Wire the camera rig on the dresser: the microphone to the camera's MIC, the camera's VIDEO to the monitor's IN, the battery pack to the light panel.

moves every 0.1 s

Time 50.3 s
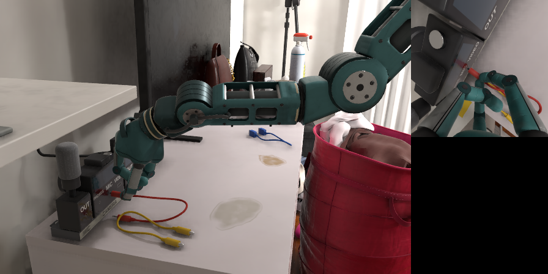C519 R460586415466593510590535474014t500529604i507504648m493504648e560528403

R489498503
R487499503
R487498503
R489499502
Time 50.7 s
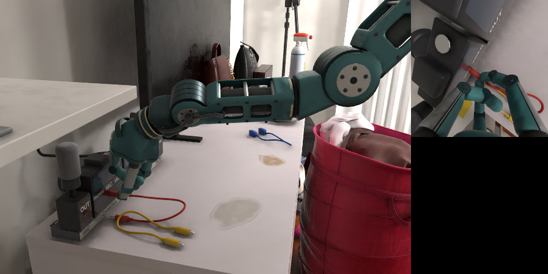C519 R458586415467594510590535474015t500529604i509505649m492504648e557526403

hold
hold
hold
R495499501
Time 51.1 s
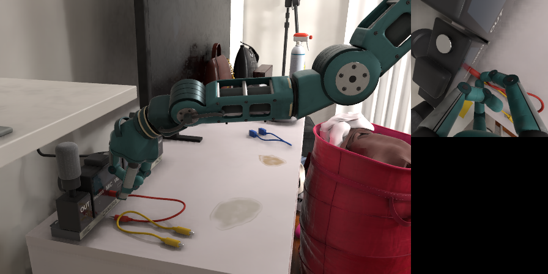C519 R458586415467594510590535474016t500529604i509505649m492504648e557525403

R499499500
R503500499
R506500499
R506500499
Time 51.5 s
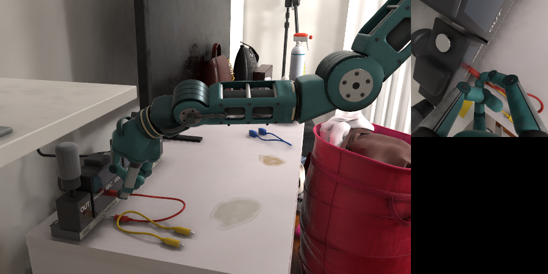C519 R459586415465593510590536474015t500529604i508505649m493504648e560528403

hold
R503500499500500500500
hold
Rt500499498i507504500m494504500
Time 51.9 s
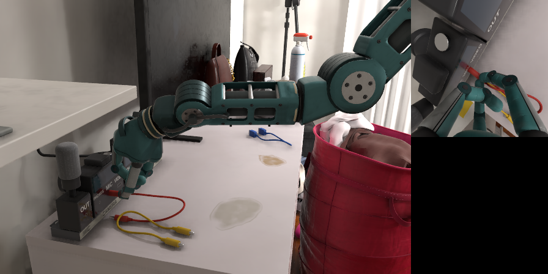C519 R459585415465593510589537474014t500529604i507504648m493504648e561528403

Ri506504499m494504499
Rt500499499
Ri509505502m491505502
Rt500500501i506504504m494504504
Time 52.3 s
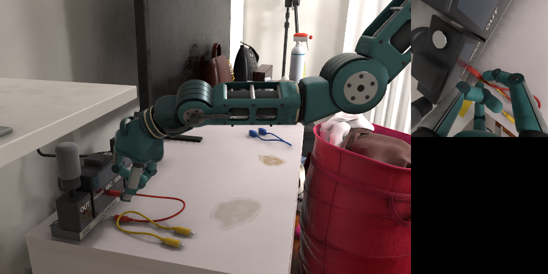C519 R460585415465593510589537474026t500528603i516509648m485509648e561528403

Rt500501502i503502504m497502504
Rt500501502
R500500500t500501502m501500502
Rt500501502i499500501
